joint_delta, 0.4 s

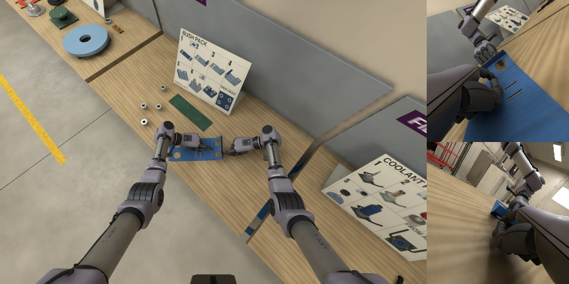R joints 24 2 56 61 -88 -99, 480 -106 -10, -1 37 -93, -2 93 37, 0, tips 33 78 95, 26 109 122, 5 40 64, -11 37 58, -27 36 54. L joints 30 -2 46 58 -81 -101, 508 73 -17, 1 -36 -93, -2 93 -36, 0, tips 33 -80 93, 27 -115 119, 5 -40 64, -11 -37 58, -27 -36 54. Torso joints 604. Base. Head 0 69. Camera 216 0 831, 36 0 -93, 0 -100 0

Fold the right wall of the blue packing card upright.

R486475540477498530500t500500500i500502499m500500500r500500500l500499500 L497495501488507502500t500503503i499508503m500500500r500500501l500500500 B500500500 E500500
